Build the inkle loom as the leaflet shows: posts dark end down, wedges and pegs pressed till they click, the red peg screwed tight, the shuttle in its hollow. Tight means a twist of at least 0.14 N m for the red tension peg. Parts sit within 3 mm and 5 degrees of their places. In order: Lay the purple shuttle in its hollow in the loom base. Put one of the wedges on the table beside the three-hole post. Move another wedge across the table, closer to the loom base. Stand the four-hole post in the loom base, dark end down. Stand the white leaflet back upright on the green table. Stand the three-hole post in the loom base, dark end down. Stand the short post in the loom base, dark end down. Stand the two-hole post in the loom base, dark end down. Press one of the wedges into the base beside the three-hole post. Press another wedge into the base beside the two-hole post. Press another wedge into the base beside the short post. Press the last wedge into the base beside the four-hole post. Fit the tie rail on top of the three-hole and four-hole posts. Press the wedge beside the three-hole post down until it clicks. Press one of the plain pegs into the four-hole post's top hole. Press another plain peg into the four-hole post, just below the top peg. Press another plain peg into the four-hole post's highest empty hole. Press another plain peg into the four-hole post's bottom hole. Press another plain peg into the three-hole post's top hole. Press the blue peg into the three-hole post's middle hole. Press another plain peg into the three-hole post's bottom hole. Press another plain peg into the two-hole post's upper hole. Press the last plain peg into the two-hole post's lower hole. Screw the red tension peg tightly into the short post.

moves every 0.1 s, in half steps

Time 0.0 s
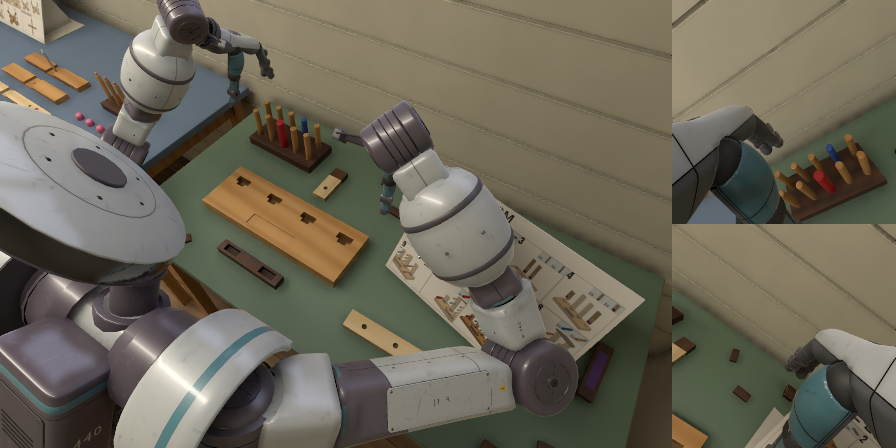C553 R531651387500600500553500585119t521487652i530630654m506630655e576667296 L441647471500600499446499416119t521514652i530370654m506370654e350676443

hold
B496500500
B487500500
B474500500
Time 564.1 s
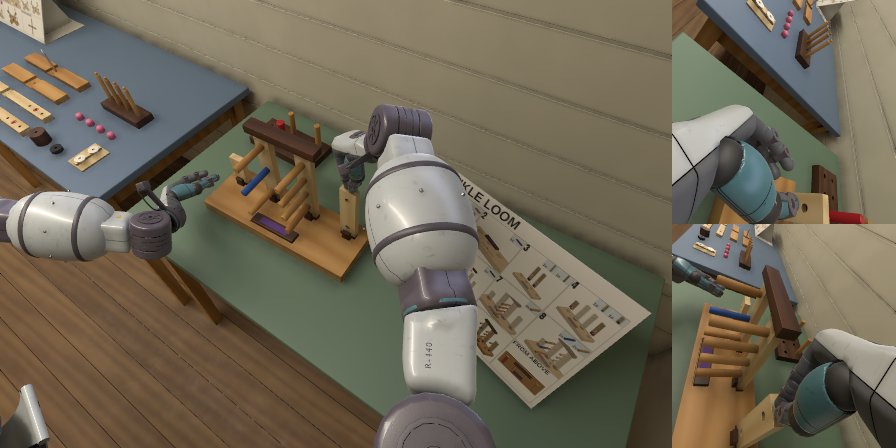C553 R505658393499600500455500589000t520551653i525563655m509556578e522613260 L410686424564518575571450451028t521466653i533418655m509418655e290640359

R505536507
R505536509
R505538509
R505540509
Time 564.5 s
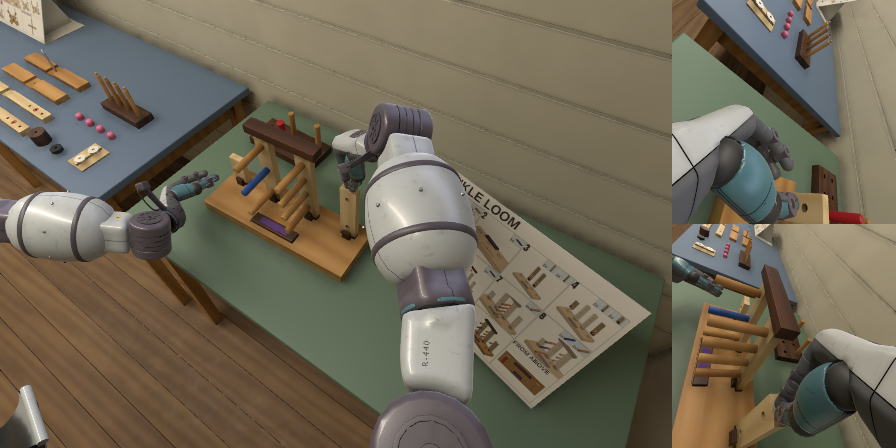C553 R505658394499600500455500589000t520551653i525563655m509556578e522614261 L410686424564518575571450451028t521466653i533418655m509418655e290641359

hold
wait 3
R507540506
hold
R505542509
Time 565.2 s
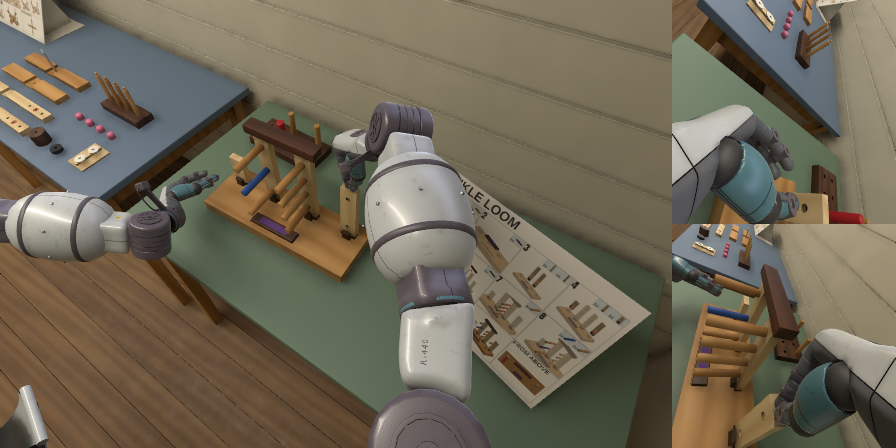C553 R506658394499600500455500589000t520551653i525563655m509556578e521614262 L410685424564518575571450451028t521466653i533418655m509418655e290641359

R505540509
hold
R507542508
hold
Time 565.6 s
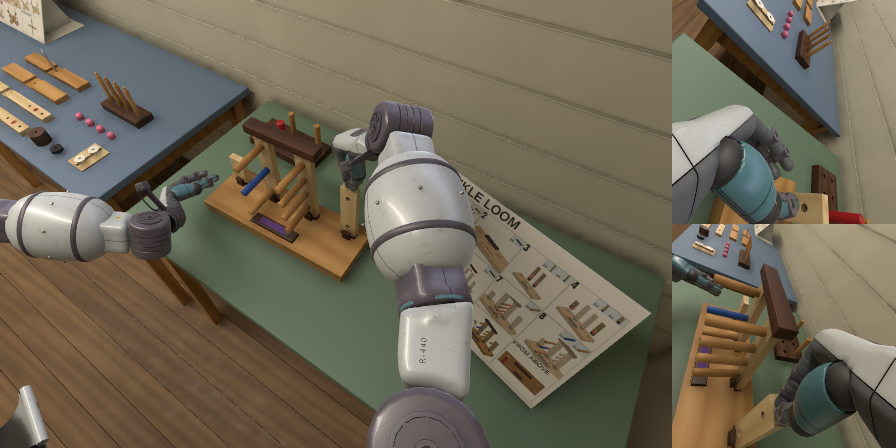C553 R506658394499600499455500589000t520551653i525563655m509556578e521614262 L410685424564518575571450451028t521466653i533418655m509418655e290641359

hold
hold
L506494515497494497500t500501500i500499500m500499500
L506480528493490492500
L511464541491484486500
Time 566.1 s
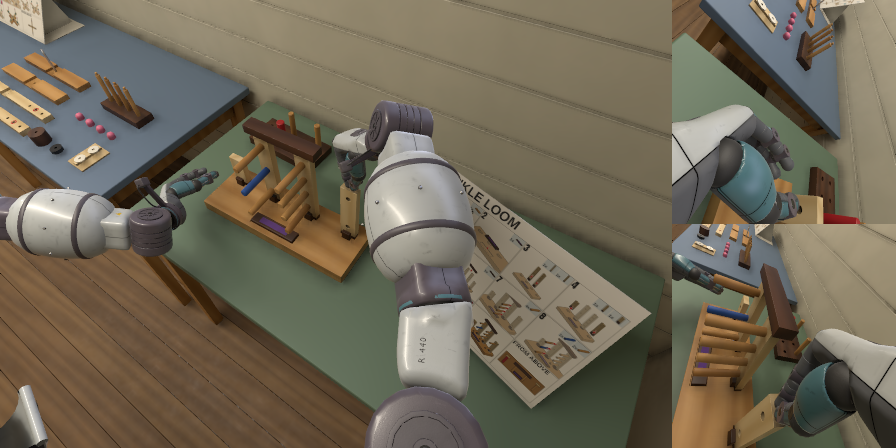C553 R506658394499600499455500589000t520551653i525563655m509556578e521614262 L410684425562518576572448453029t521466653i533417655m509418655e291640360

L510454550487478483500
L515444556484474480500
L514440561482474479500
L514440561483474477500
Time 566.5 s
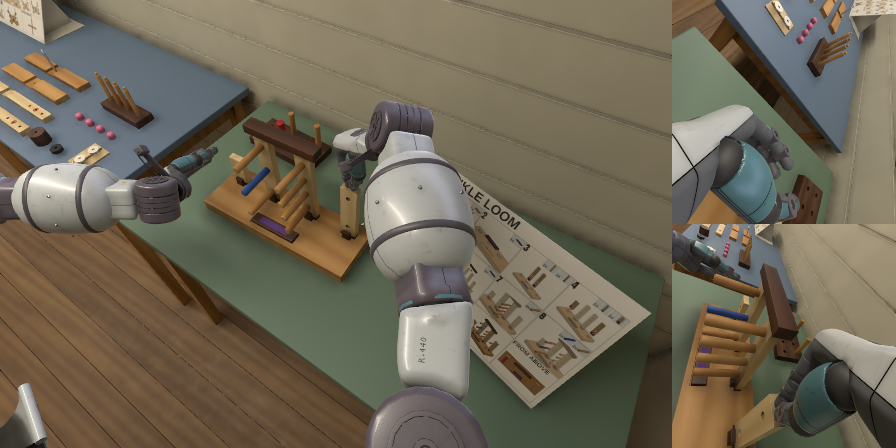C553 R506658394499600499455500589000t520551653i525563655m509556578e521614262 L411673434553518583570436469030t521467653i533417655m509417655e297637364

L514442561483472477500
L518446559483472477500e547466529
Re507514497 L519450557483472477500e548462527
L518458555483472478500
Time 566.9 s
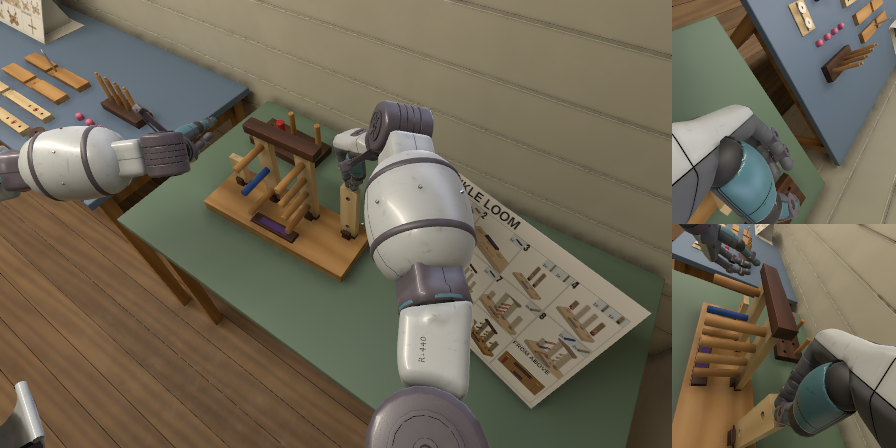C553 R506658394500600499455500589000t520551653i525563655m509556578e521613262 L413659447538520590560421493030t521467653i533417655m509417655e306630370

L520466552483472478500
L523472551483474477500
L526478548485474476500
L527482543485474476500
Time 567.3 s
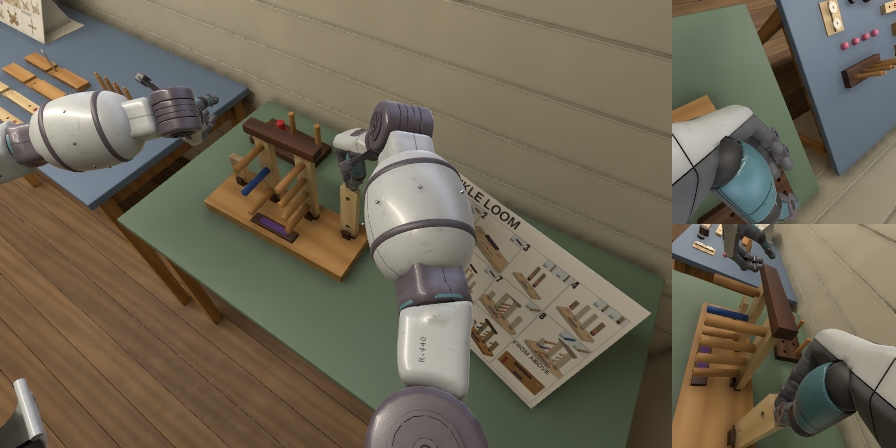C553 R506658394500600499455500589000t520551653i525563655m509556578e521614262 L416652456524526594546412512030t521467653i533417655m509417655e316625374

L528486541485472476500
L528492541485472476500
L529496538485474476500
L530500536486474475500e543480512
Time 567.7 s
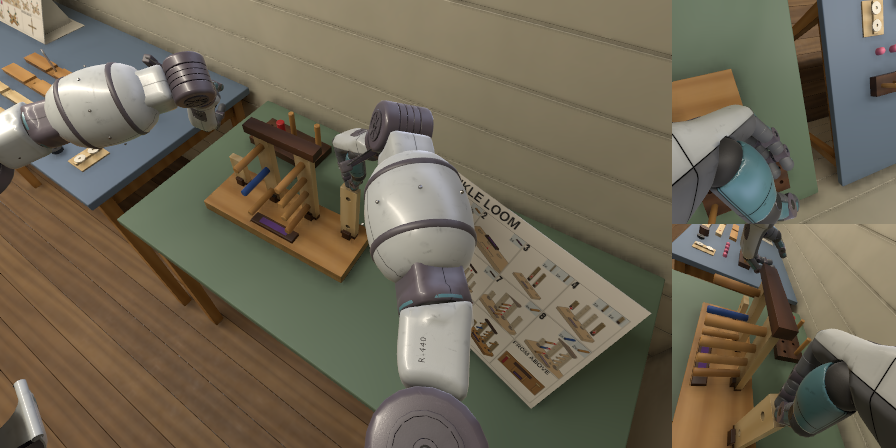C553 R506658394499600499455500589000t520551653i525563655m509556578e521614262 L421649463511532594527408529030t521467653i533417655m509417655e326621378

L530502536486474473500e542478510
L532504535486474475500e545486511
L530508534485474476500e545492511
L532512533486474475500e542494510
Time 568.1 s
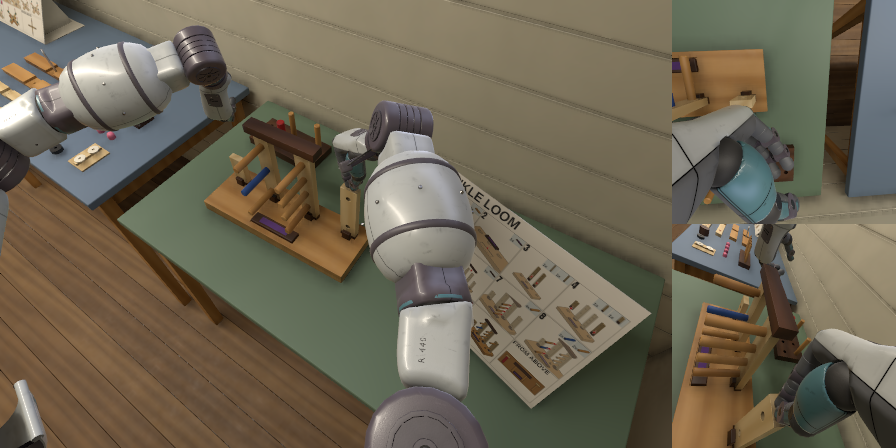C553 R506658394500600499455500589000t520551653i525563655m509556578e521614262 L425649467501539592507408539030t521467653i533417655m509417655e335618380

L531512531486472475500e541492508
L533514530486474475500
L533512530486474473500
L531514531486474473500
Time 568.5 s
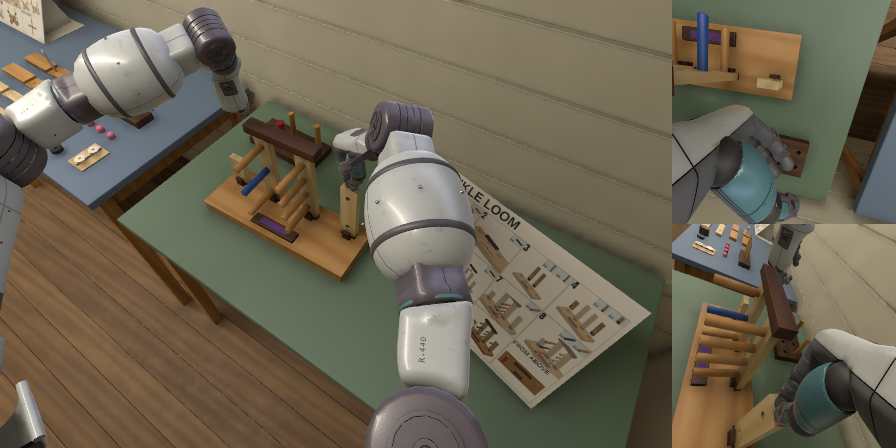C553 R506658394499600499455500589000t520551653i525563655m509556578e521614262 L431650473490550586479414547030t521467653i533417655m509417655e344617382

L531518531485474476500
L533520530485474476500
L535522530485474476500
L532524529486474473500
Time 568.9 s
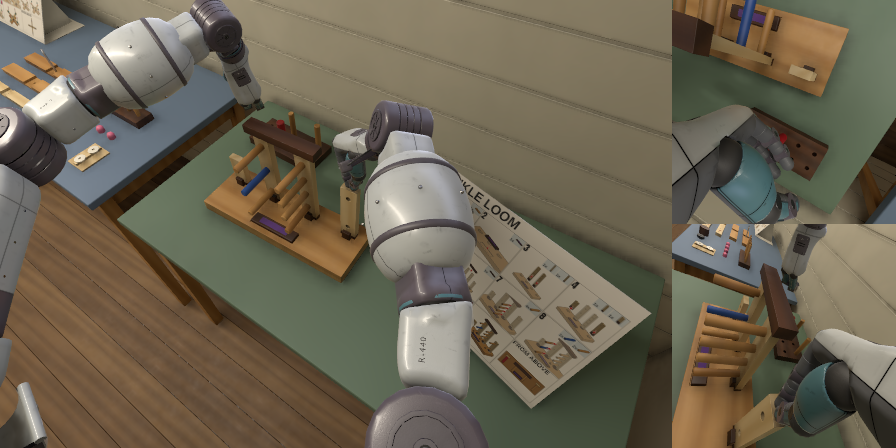C553 R506658394500600499455500589000t520551653i525563655m509556578e521614262 L436653477484561578456425549030t521467653i533417655m509417655e352617383

L534524528486476473500
L531528527484476474500
L533528526485476476500e532504501
L533532526485474476500
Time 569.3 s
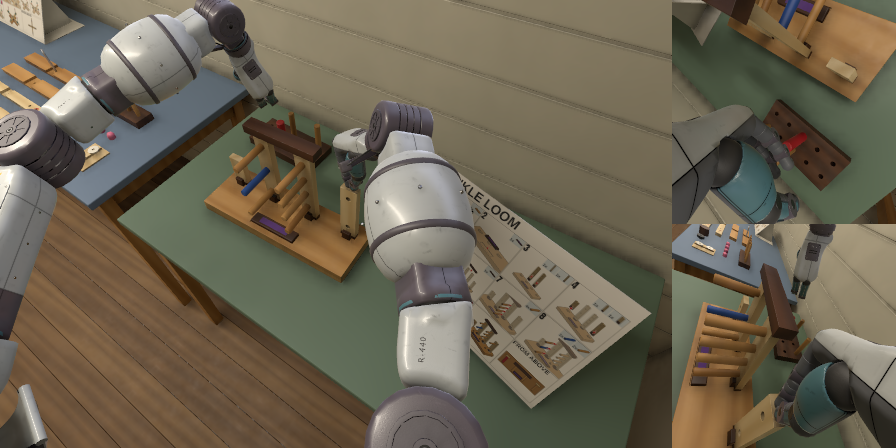C553 R506658394500600499455500589000t520551653i525563655m509556578e521614262 L442657481483572568435440547030t521467653i533417655m509417655e360619384

L533532524484474474500
L534536522482476475500
L532538522484476474500
L534538522484476474500
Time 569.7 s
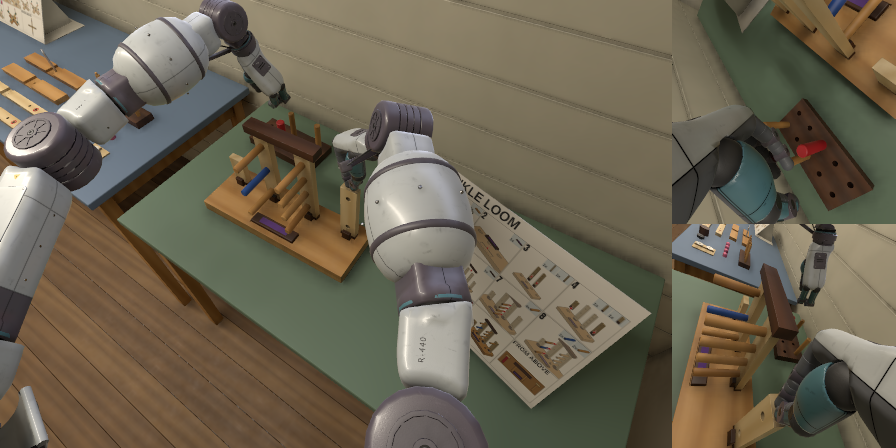C553 R506658394500600499455500589000t520551653i525563655m509556578e521614262 L448663484485582556418458539030t521467653i533417655m509417655e367622385

L532540522484476474500
L531540520482476475500
L531542520482476475500
L531542520484476474500
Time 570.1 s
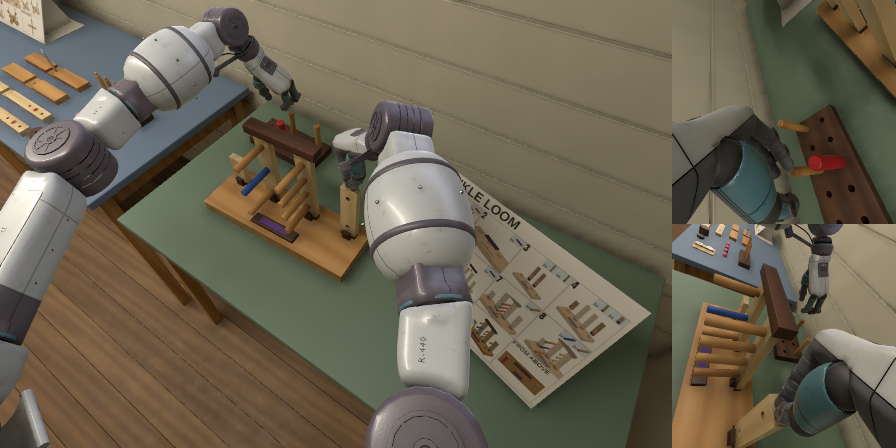C553 R506658394500600499455500589000t520551653i525563655m509556578e521614262 L453668486491589545408475530030t521467653i533417655m509417655e372627385

L531542520485478476500
L528538517486480480500
L523532515489484483500
L518526513493488486500
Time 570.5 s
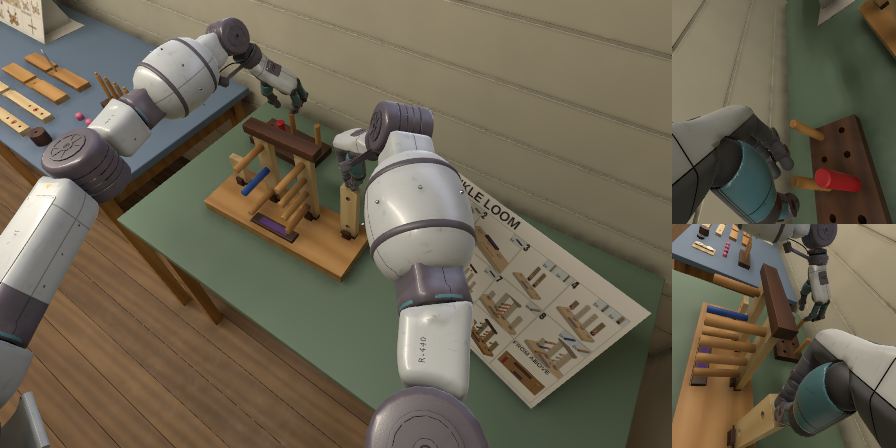C553 R506658394499600499455500589000t520551653i525563655m509556578e521614262 L459675488500594533401494515030t521467653i533417655m509417655e376632385

L513522512494490489500
L510516509
hold
hold
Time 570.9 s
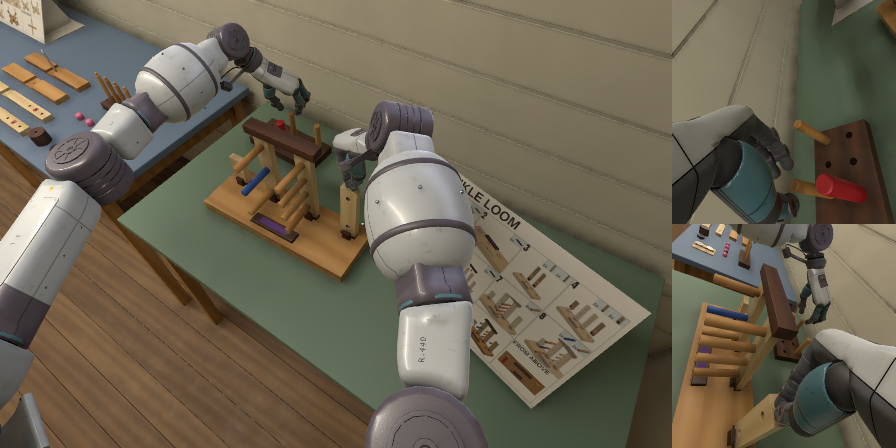C553 R506658394499600499455500589000t520551653i525563655m509556578e521614262 L461677489503595531401500511030t521467653i533417655m509417655e376633385

hold
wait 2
L505510507
L505514509
L506516511
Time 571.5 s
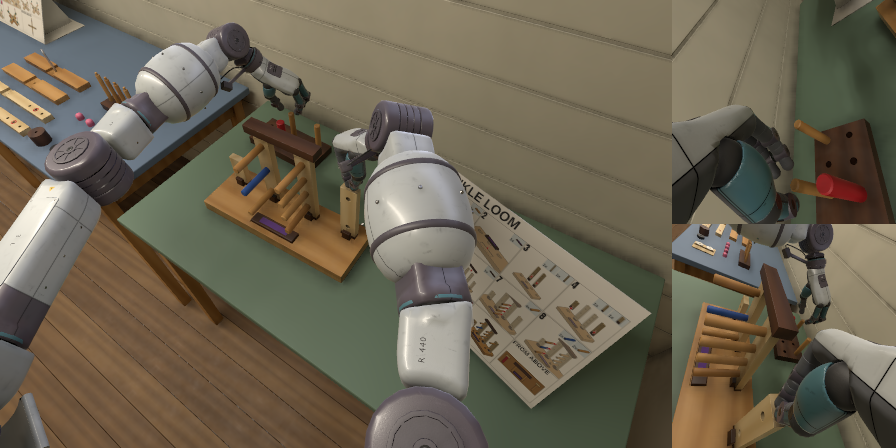C553 R506658394500600499455500589000t520551653i525563655m509556578e521614262 L461677489503595531401500511030t521467653i533417655m509417655e377633385

L506516511
hold
hold
hold
L502514506498500501500
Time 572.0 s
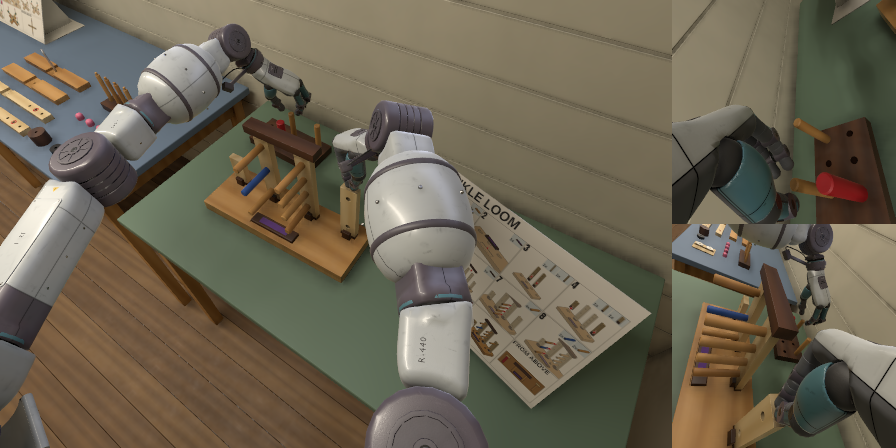C553 R506658394499600499455500589000t520551653i525563655m509556578e521614262 L461678489503595531401500511030t521467653i533417655m509417655e378634385

L503520503496500501500
L503530503
L503534503496500501500
L502536506e504504500
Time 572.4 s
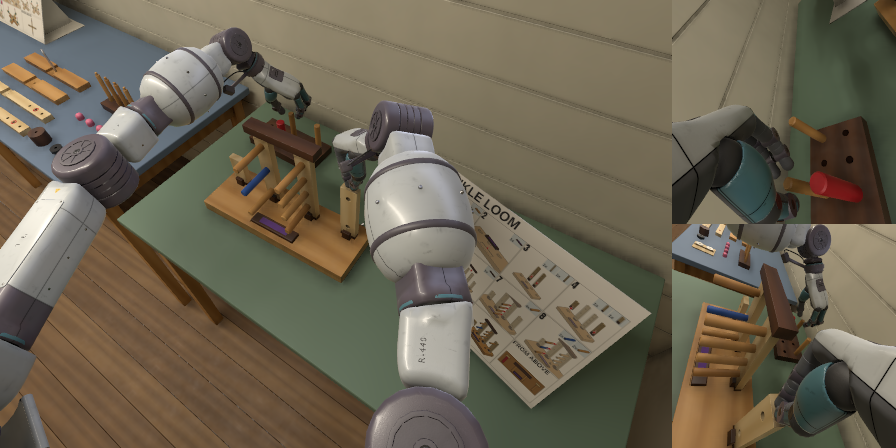C553 R506658394499600499455500589000t520551653i525563655m509556578e521614262 L461681489502595530401499511030t521467653i533417655m509417655e379635385

L504530505
L504524505
L502522506
hold
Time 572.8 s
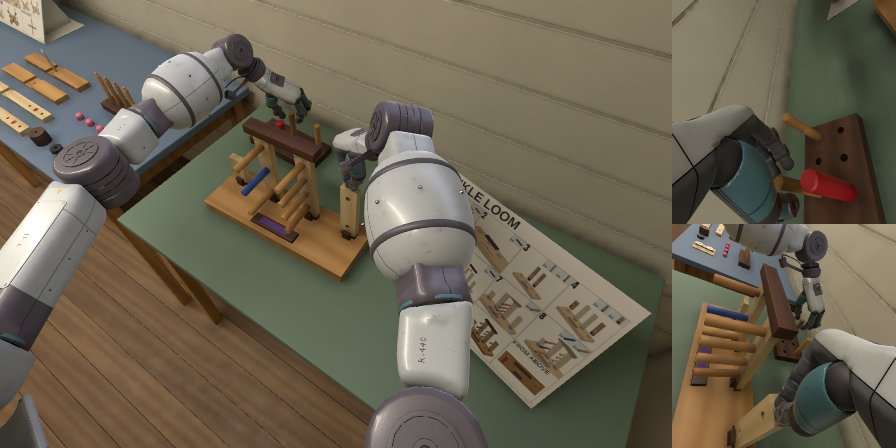C553 R506658394499600499455500589000t520551653i525563655m509556578e521614262 L461685489502596529401499511030t521467653i533417655m509417655e379636385

hold
hold
Lt500498500i500503500m500502500
Lt500495500i500506500m500506500
hold
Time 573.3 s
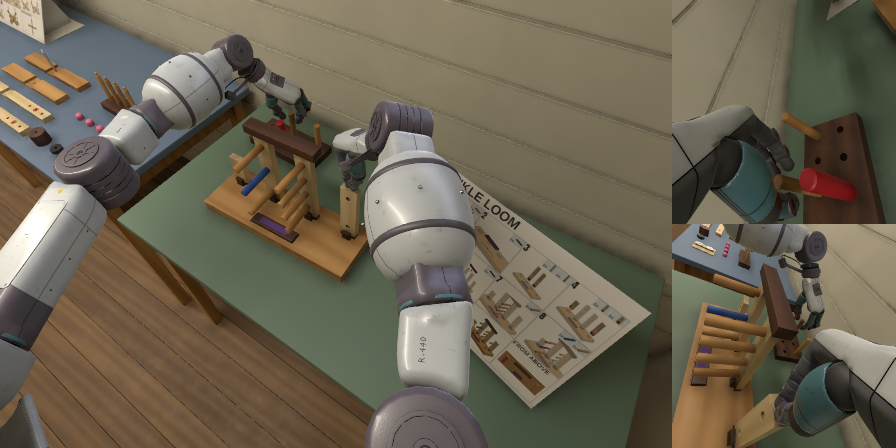C553 R506658394499600499455500589000t520551653i525563655m509556578e521614262 L461685489502596529401499511028t521466653i533418655m509418655e379636385

Lt500496500i500506500m500506500
Lt500496500i500506499m500506499
Lt500496500i500506500m500506500
Lt500496500i500506500m500505500
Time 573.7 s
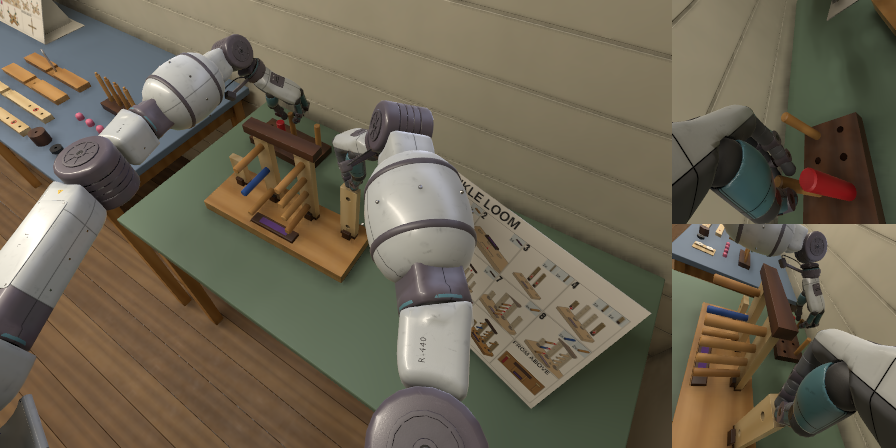C553 R506658394499600499455500589000t520551653i525563655m509556578e521614262 L461685489502596529401499511015t521461653i533426655m509426654e379636385

Lt500496500i500505500m500505500
Lt500501500i500506500m500500499
Lt500496499i500502499m500502499
Lt501489497i499504498m500505498
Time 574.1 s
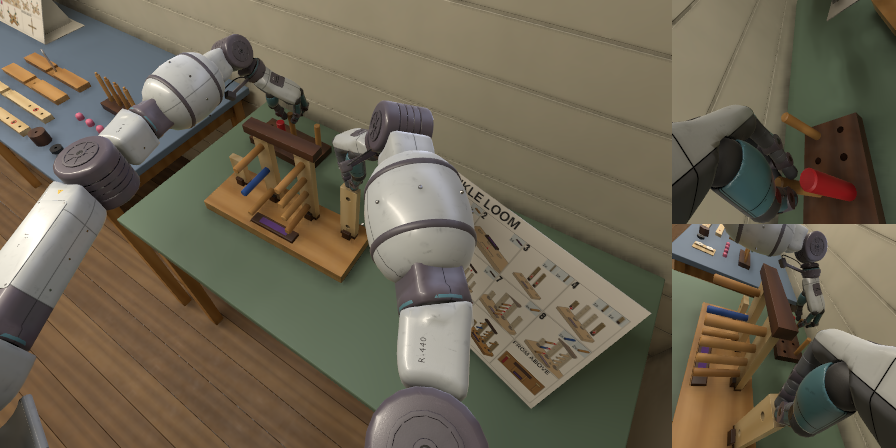C553 R506658394499600499455500589000t520551653i525563655m509556578e521614262 L461685489502596529401499511011t521461654i534431655m509428655e379636385

Lt502482495i499505497m499508497
Lt502487496i499505498m499506497
Lt501487496i499506498m499507497
L504498505
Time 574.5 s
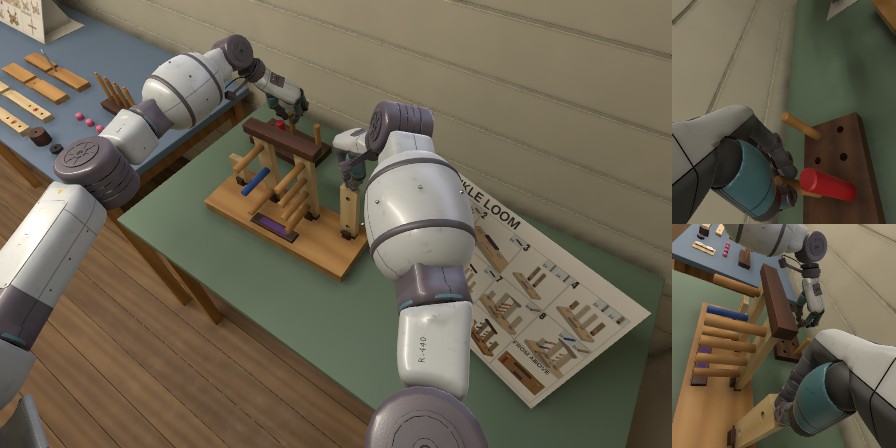C553 R506658394499600499455500589000t520551653i525563655m509556578e521614262 L461685489502596529401499511007t522457653i534431654m508429655e379636385

L504478505
L508452499504502499500
L516434485510504498500
L525422469518506496500
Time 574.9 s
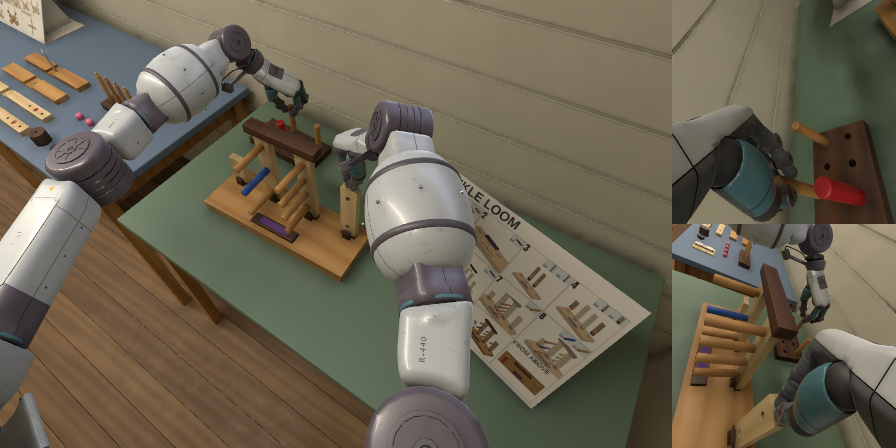C553 R506658394499600499455500589000t520551653i525563655m509556578e521614262 L462676487503595532401499512007t522457653i534432654m508429655e374633385

L534416455525510493500e406472501
L539416445531512491500t501487496m500508496e408474500
L544418441533512492500t501486496i498506498m500509496e419478494
L543420439535514491500t501484495i498507498m500510496e429482493
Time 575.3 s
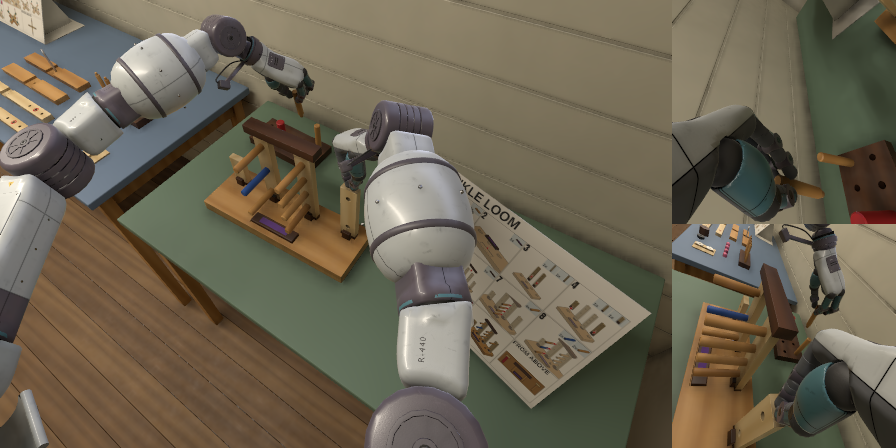C553 R506658394499600499455500589000t520551653i525563655m509556578e521614262 L469657477511586551402501519007t522457653i534432654m509429655e357627385

L545422438534514489500t501483495e441484492
L542424435534514489500e449484494
L540428431535514491500i499507497
L534436425534514494500
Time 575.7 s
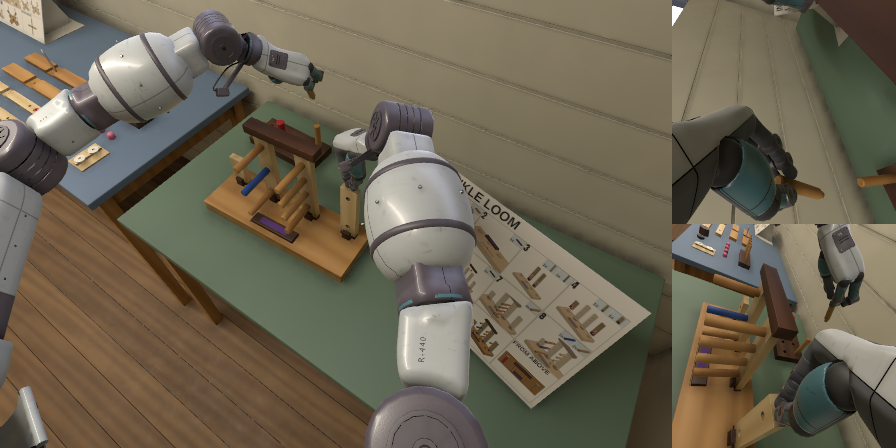C553 R506658394499600499455500589000t520551653i525563655m509556578e521614262 L477640463521569569404501528006t522457653i534432655m509429655e346624383

L530436420534514494500
L525444414534514494500
L519450408533512496500e455492489
L512460401531512497500
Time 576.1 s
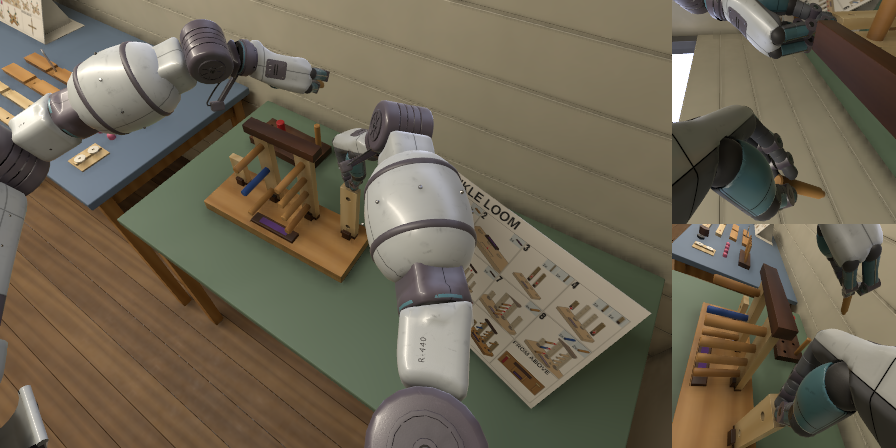C553 R506658394499600499455500589000t520551653i525563655m509556578e521614262 L482625445530550581407497536006t522457653i534432654m509429655e338623382

L507466399530512500500
L500476397530512500500
L495482395528510500500
L492492392526510501500
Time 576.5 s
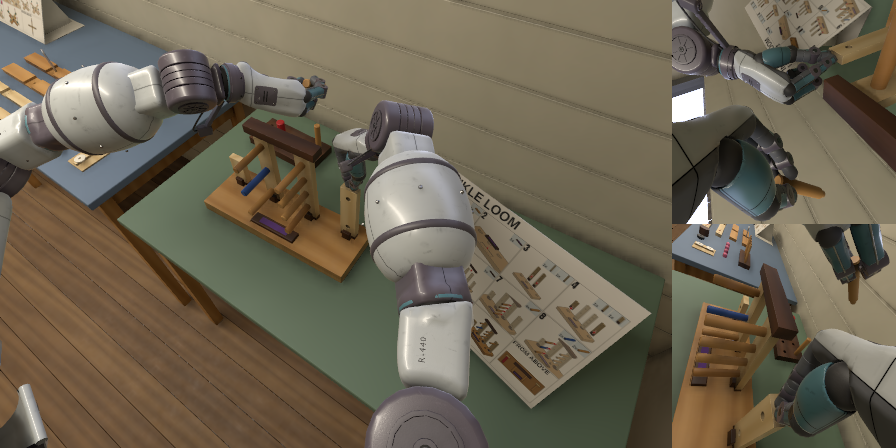C553 R506658394499600499455500589000t520551653i525563655m509556578e521614262 L482618423537531588410489542006t522457653i534432654m509429655e331623380

L490496393525510504500e469498490
L488504393525508504500
L485512392525508504500
L488526393526510505500
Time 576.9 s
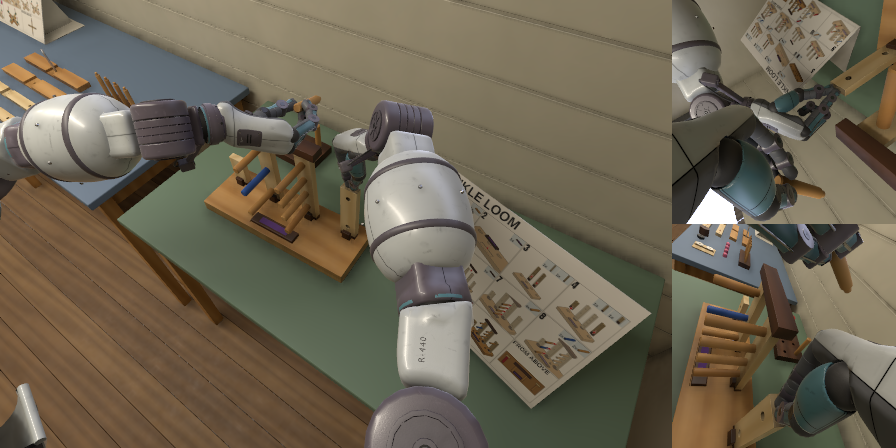C553 R506658394499600499455500589000t520551653i525563655m509556578e521613262 L479616400542516589413480545006t522457653i534432654m509429655e325624378

L492540398527512505500
L499558406527512505500
L504578415527514505500
L511594432527514503500e501524502
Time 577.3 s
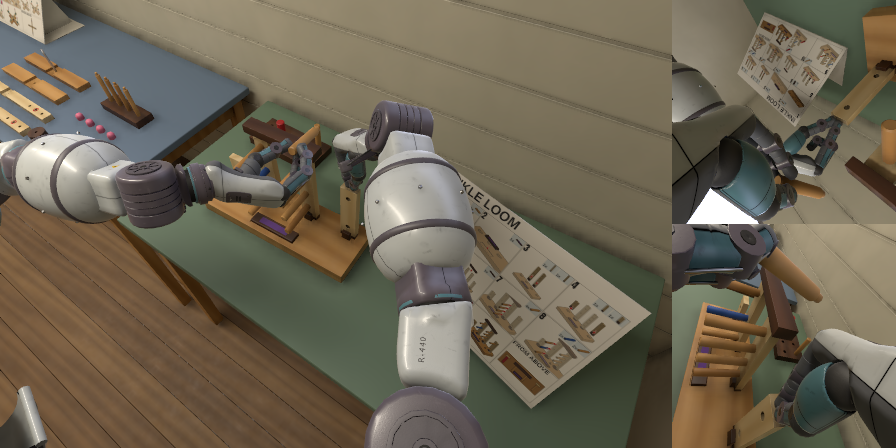C553 R506658394499600499455500589000t520551653i525563655m509556578e521613262 L477624379549499587417468547006t522457653i534432654m509429655e324628378

L515608449525514504500
L518616463523514504500
L522620474520514503500
L523620481520514503500
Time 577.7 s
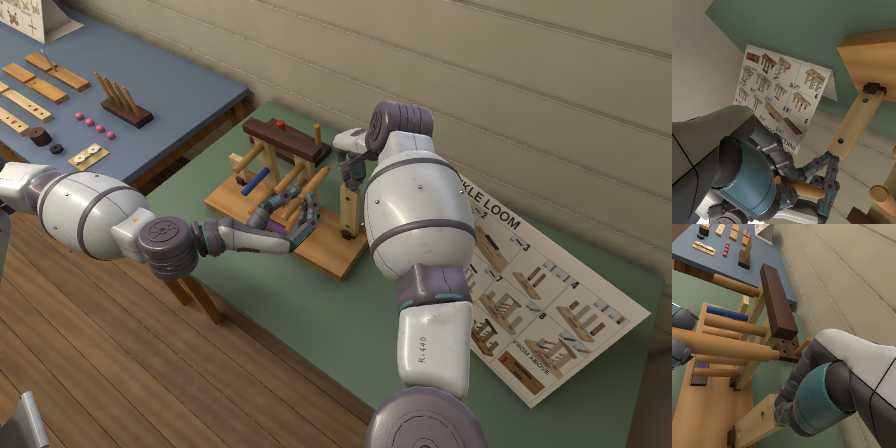C553 R506658394499600499455500589000t520551653i525563655m509556578e521614262 L480645369557486581422459548006t522457653i534432654m509429655e325635379

L524620485518512504500e517542506
L522612492518512504500e518538504
L525594499514510503500e518536504
L523568511510508503500e516524503
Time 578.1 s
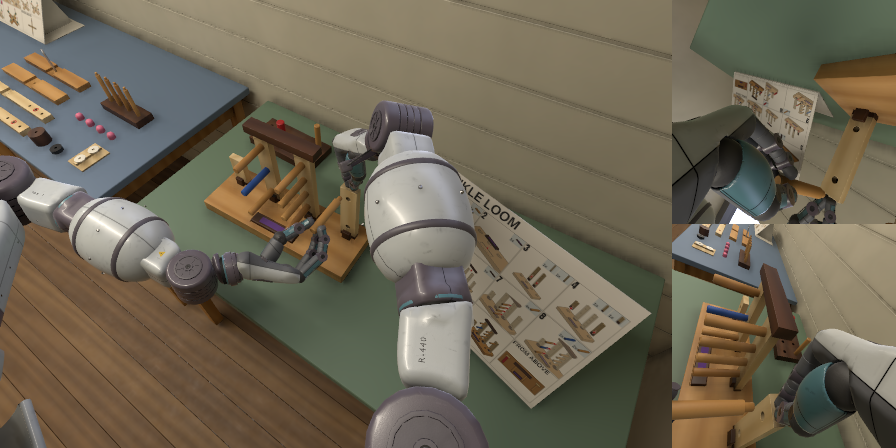C553 R506658394499600499455500589000t520551653i525563655m509556578e521614262 L485665365564477574427452548006t522457653i534432654m509429655e329644380

L524536523
L519516527
hold
L505506509
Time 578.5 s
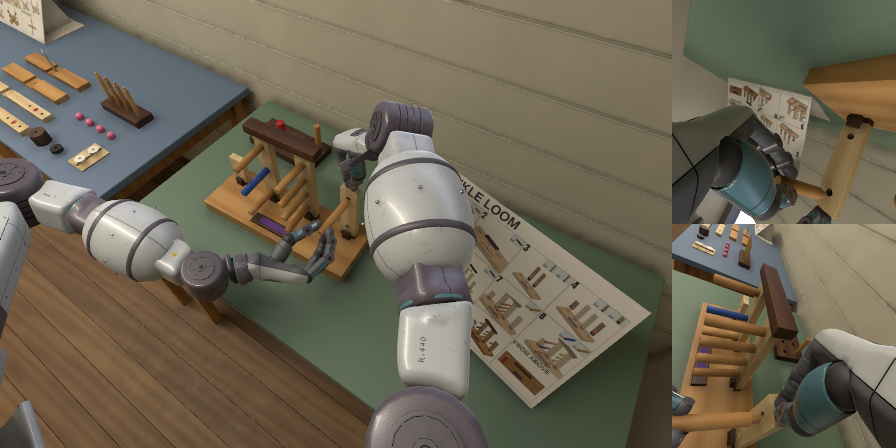C553 R506658394499600499455500589000t520551653i525563655m509556578e521614262 L488669368565476572428450549006t522457653i534432654m509429655e331645380

hold
hold
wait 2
L505504507t500483495i498506498m499511495
L505504507500500500500
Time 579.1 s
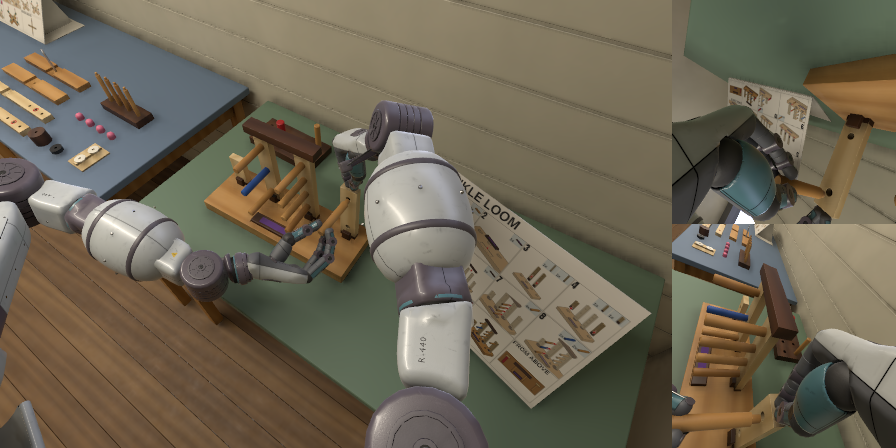C553 R506658394499600499455500589000t520551653i525563655m509556578e521614262 L488669368565476572428450549006t522457653i534432654m509429655e331645380

hold
hold
L502506506496496501500
L502508506493494505500
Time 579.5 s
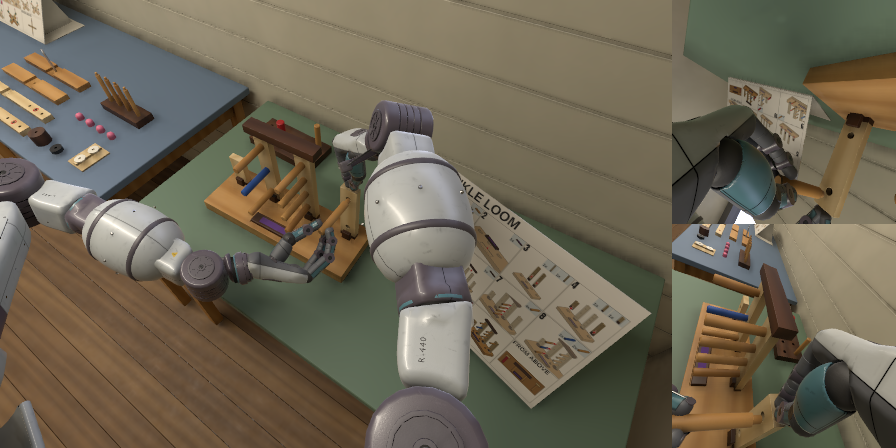C553 R506658394499600499455500589000t520551653i525563655m509556578e521614262 L488669368565476573428450548006t522457653i534432654m509429655e331645380

L504510505494492507500
L504510505493494505500
hold
L502506506498498501500
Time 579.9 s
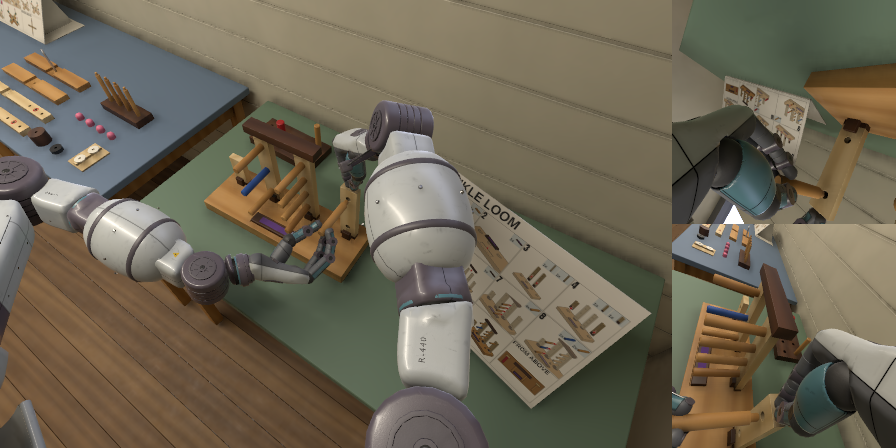C553 R506658394499600499455500589000t520551653i525563655m509556578e521614262 L488670368562481576427450547006t522457653i534432654m509429655e333644381

hold
hold
L505506507
L505506509
L506508511
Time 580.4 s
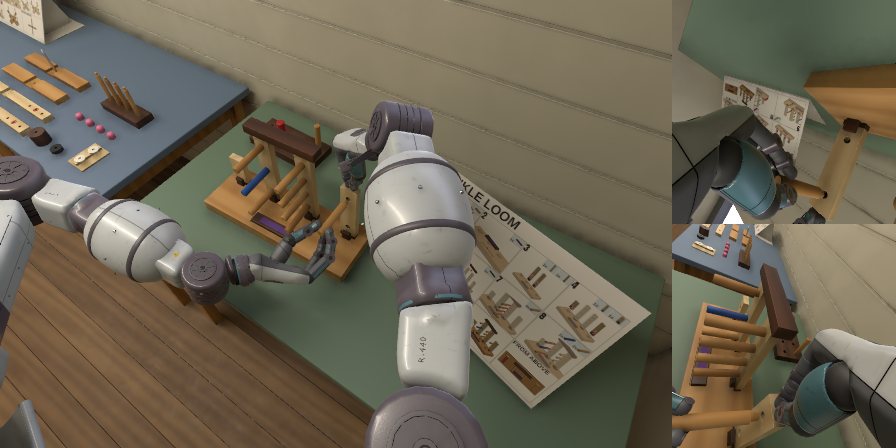C553 R506658394499600499455500589000t520551653i525563655m509556578e521614262 L488670368562481576427450547006t522457653i534432654m509429655e333644381

L507508512499502503500
L507506512
L507504512
L506506511
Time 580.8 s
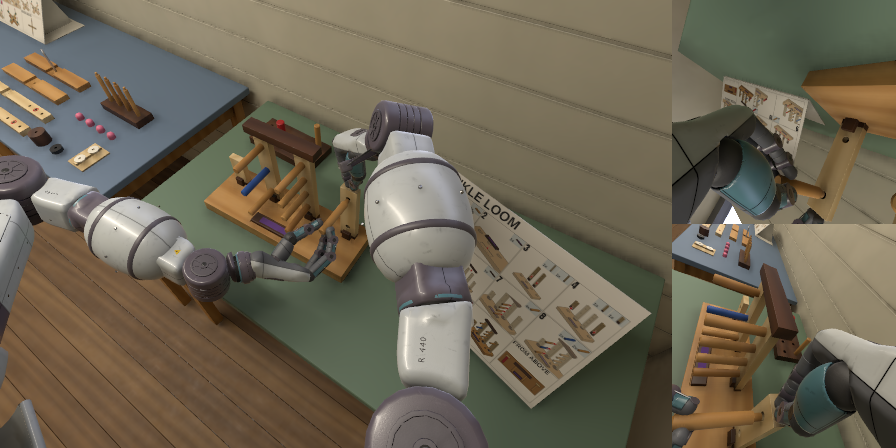C553 R506658394499600499455500589000t520551653i525563655m509556578e521614262 L488670369563481576428449547006t522457653i534432654m509429655e333644381

L506508511
L506508511t499484494
L507506512
L509506512
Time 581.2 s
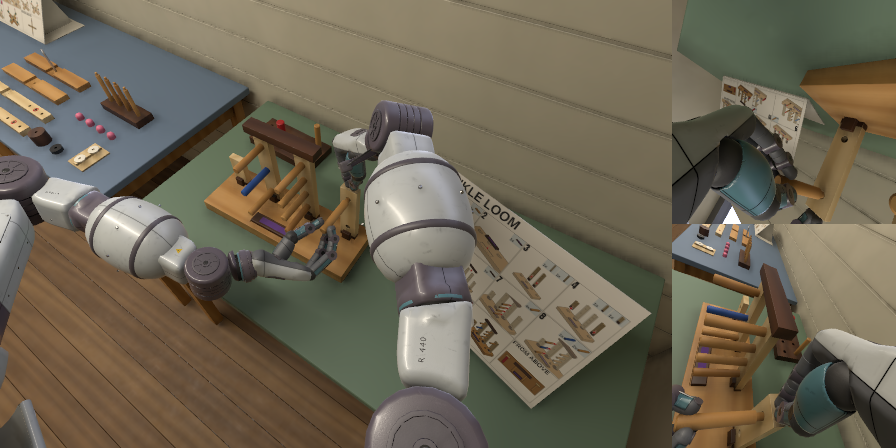C553 R506658394499600499455500589000t520551653i525563655m509556578e521614262 L489670370563481576428449548006t522457653i534432654m509429655e333644381

L509506512
L507506512
hold
L506506511
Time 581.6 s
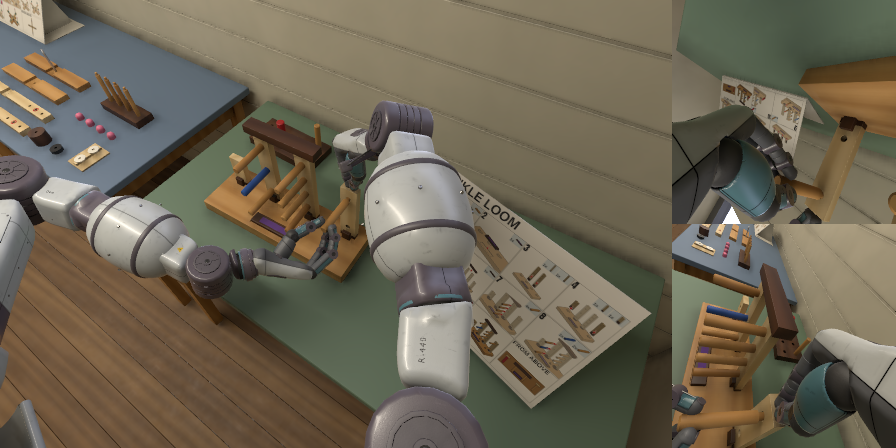C553 R506658394500600500455500589000t520551653i525563655m509556578e521614262 L489670371563481575428449548006t521457653i534432654m509429655e333644381

hold
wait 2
L497506499
L492506490
L492506490
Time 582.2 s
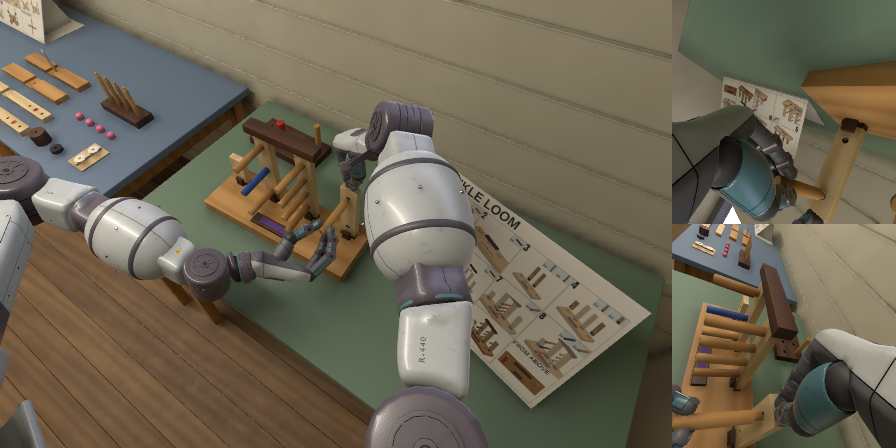C553 R506658394499600499455500589000t520551653i525563655m509556578e521614262 L488670369563482576428449548006t521457653i534432654m509429655e333644381

hold
hold
hold
L507506506499500498500
L507506506499502498500
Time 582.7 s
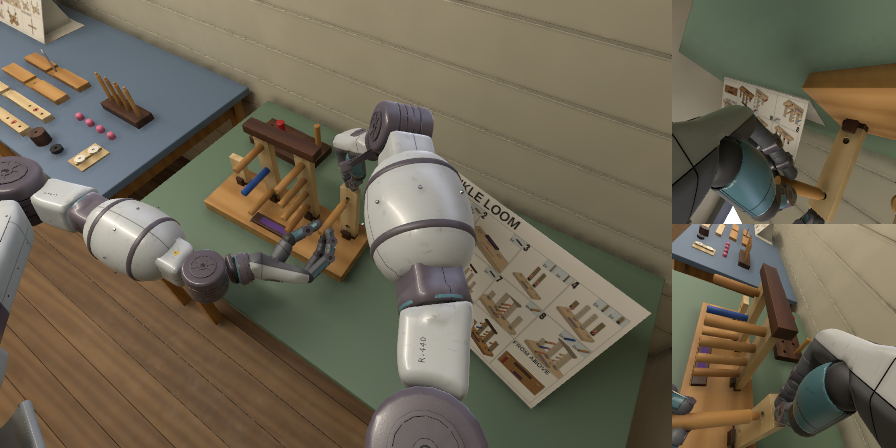C553 R506658394499600499455500589000t520551653i525563655m509556578e521614262 L488670369563481576428450547006t521457653i534432654m509429655e333645381

L507506508
L505506509
L506506511498502501500
L506506511
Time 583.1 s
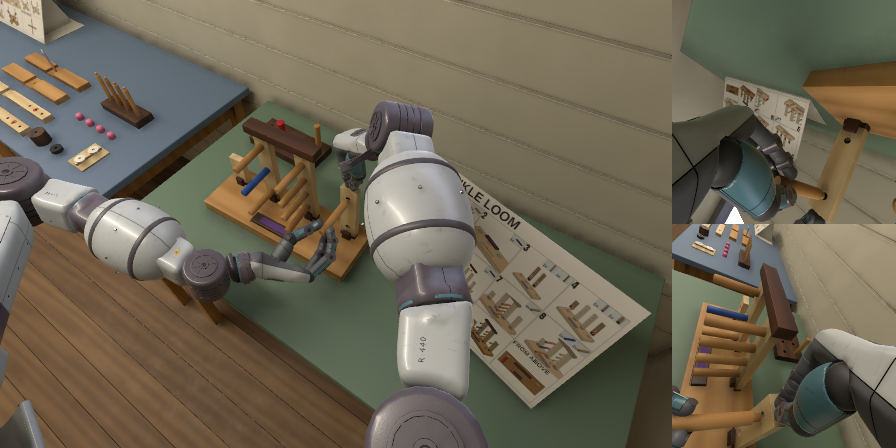C553 R506658394499600499455500589000t520551653i525563655m509556578e521614262 L488670369564481575428450549006t521457653i534432654m509429655e332645381

L507506512
L506506511500500500500
L507506512
L507506512
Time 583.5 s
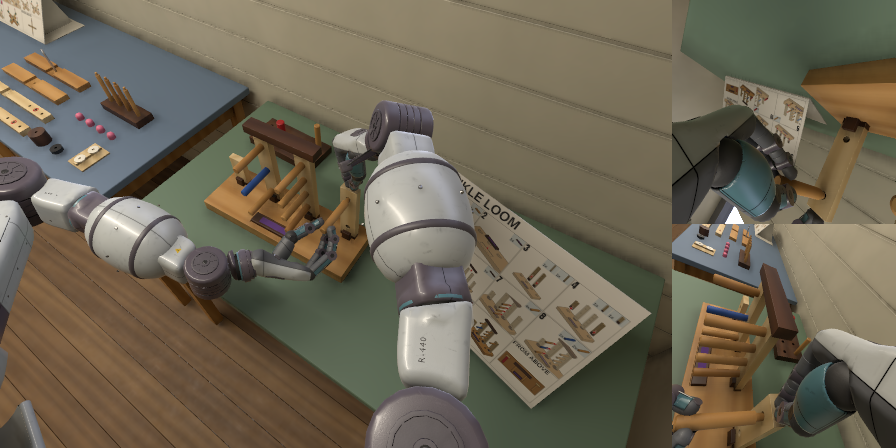C553 R506658394499600499455500589000t520551653i525563655m509556578e521614262 L489670370564481575428450549006t521457653i534432654m509429655e332645381

L509506512
L508508510
L506508511
hold
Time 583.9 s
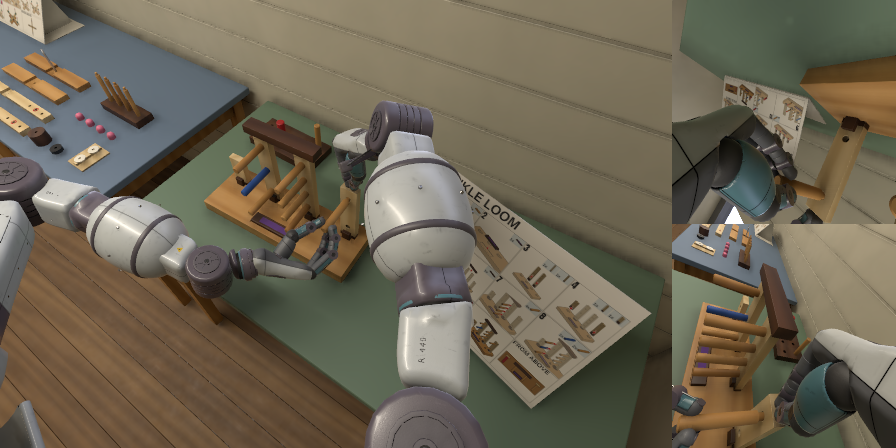C553 R506658394500600500455500589000t520551653i525563655m509556578e521614262 L489670371564481575428450549006t521457653i534432654m509429655e333645381

hold
L505506509
L507506506
hold
L508506510
L509506512
